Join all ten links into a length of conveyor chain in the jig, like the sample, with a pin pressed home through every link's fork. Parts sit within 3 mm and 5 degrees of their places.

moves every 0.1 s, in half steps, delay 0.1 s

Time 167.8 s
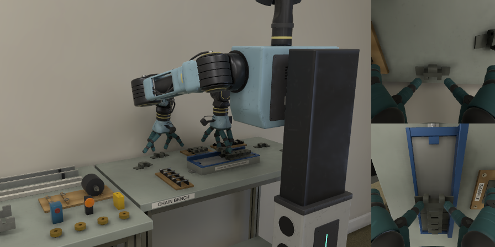C513 R534605592500600500448500585112t519408615i519592615m481528633r481475634e605554620 L475615619494599510417501444112t519592615i519409615m481470631r481530632e468543540

hold
R501502498
hold
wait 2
R503500499497500501500
R502500501
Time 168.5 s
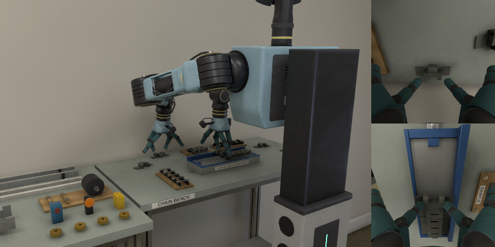C513 R533607591500600501448499585112t519408615i519592615m481528633r481475634e604555619 L475615619494599510417501444112t519592615i519409615m481470631r481530632e468543540

R502500501496502500500
R502500501
R502500501
R500502500
R501502498
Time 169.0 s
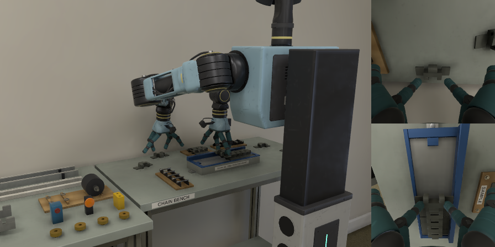C513 R533607592500600498449501586112t519408615i519592615m481528633r481475634e605555619 L475615619494599510417501444112t519592615i519409615m481470631r481530632e468543540

R501502498
R503502499
R503504499
hold
R501504498
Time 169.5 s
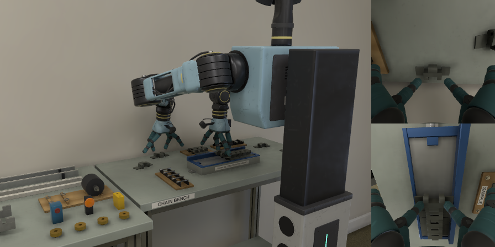C513 R533608592500600498449501586112t519408615i519592615m481528633r481475634e605555619 L475615619494599510417501444112t519592615i519409615m481470631r481530632e468543539

R501506498
R501508498
R501510498
R503498499
hold
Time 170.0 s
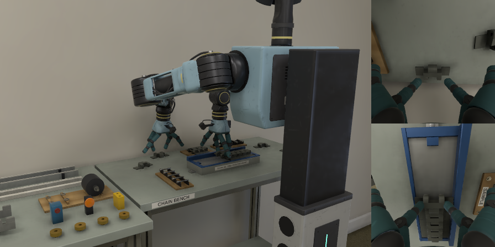C513 R533609592500600499449501586112t519408615i519592615m481527633r481476634e605556619 L475614619494599510417501444112t519592615i519409615m481470631r481530632e468543540

hold
hold
hold
hold
R501496498
R501496498499500502500
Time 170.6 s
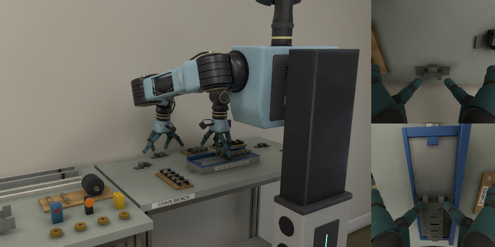C513 R533609592500600498449501586112t519408615i519592615m481527633r481476634e605556619 L475615619494599510417501444112t519592615i519409615m481470631r481530632e468543539

R503494499497500505500
R504494500495500509500
R504494502494500511500
R505494503493500512500
R504496502492498511500
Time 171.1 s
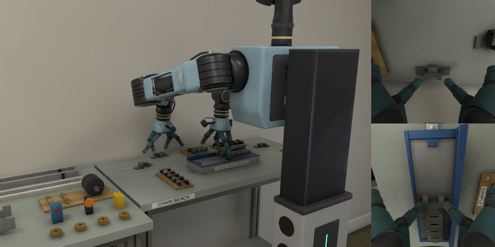C513 R533608592495600496449501586112t519408615i519592615m481527633r481476634e608556619 L475615619494599510417501444112t519592615i519409615m481470631r481530632e468543539

R504496500492498510500
R503496499496500507500
R503498499498500504500
R501498498
hold
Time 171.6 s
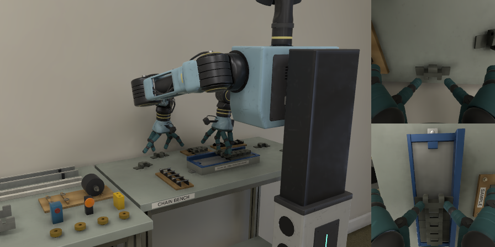C513 R534607592489599492448502585112t519408615i519592615m481527633r481476634e612556620 L475615619494599510417501444112t519592615i519409615m481470631r481530632e468543539

hold
hold
R503500499501500503500
hold
R503500499500498504500
R501500498
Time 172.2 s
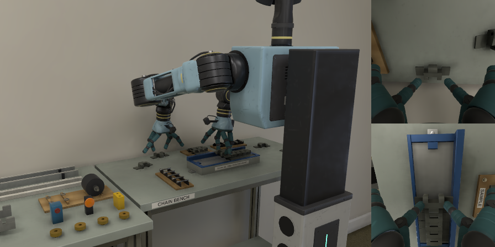C513 R533607592488599492448501585112t519408615i519592615m481527633r481476634e613556620 L475615619494599510417501444112t519592615i519409615m481470631r481530632e468543540

R501502498
hold
R501504498
hold
R501504498
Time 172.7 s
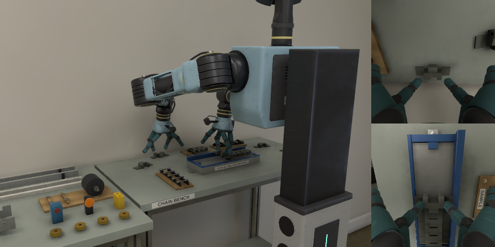C513 R533608592487599491447501585112t519408615i519592615m481527633r481476634e613556620 L475615619494599510417501444112t519592615i519409615m481470631r481530632e468543540

R503506499
R503508499
R504508497
R502508496
R501506498
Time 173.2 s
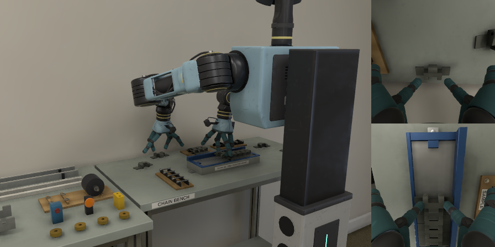C513 R534609592487599491447501585112t519408615i519592615m481527633r481476634e614557619 L475615620494599510417501444112t519592615i519409615m481470631r481530632e468543540

R501506498
R501504498
R501504498
hold
R501502498
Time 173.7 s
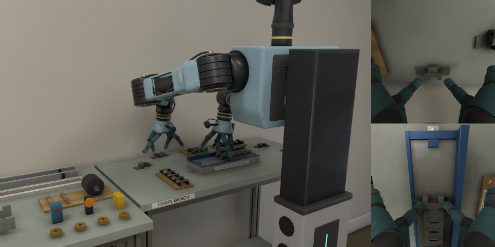C513 R534611592487599491447501585112t519408615i519592615m481527633r481476634e614558619 L475615619494599510417501444112t519592615i519409615m481470631r481530632e468543540

R501502498
R501504498
hold
R501504498
hold
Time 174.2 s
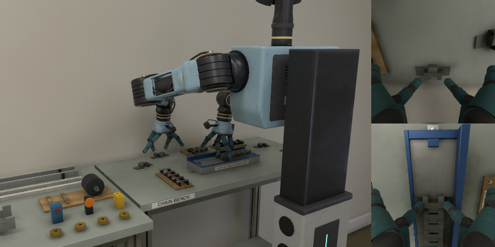C513 R533611592487599491447501585112t519408615i519592615m481527633r481476634e614558619 L475615619494599510417501444112t519592615i519409615m481470631r481530632e468543540

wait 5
Rm500508500r500492500
Rm500512500r500488500
Rm500515499r500486499
Rm500512499r500493500
Rm500508500r500502500
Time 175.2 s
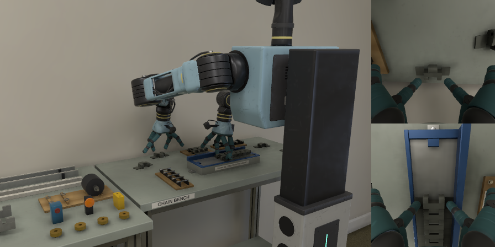C513 R534612592488599491447501585112t519408615i519592615m481535633r481465633e614558619 L475615619494599510417501444112t519592615i519409615m481470631r481530632e468543540

Rm500504500r500506500
Rm500500501r500506500
Rm500496502r500504500
Rm500494502r500504500
Rm500492502r500502500
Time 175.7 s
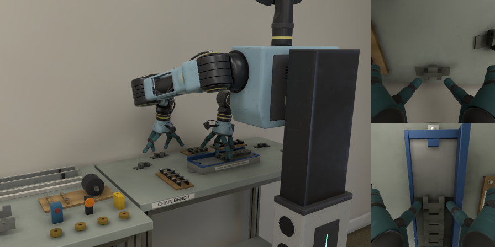C513 R533612592487599491447501585112t519408615i519592615m481533634r481470634e614558619 L475615619494599510417501444112t519592615i519409615m481470631r481530632e468543540

Rm500491500
Rm500491499
Rm500493497
Rm500499497
R504494497m500504497
